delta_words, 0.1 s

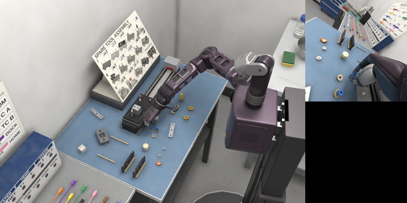R -30 1476 1124, -4 100 -3, -81 -5 -59, 1, tips 13 29 105, 13 49 106, 5 37 56, -8 35 50, -18 34 45. Base. Camera 2391, -1 75 66, 100 2 0

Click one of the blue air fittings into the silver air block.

R left 20 up 31 away 28 ccw 8 close 1t501507498i501493498m500500500r500500500l500500501 B500500500
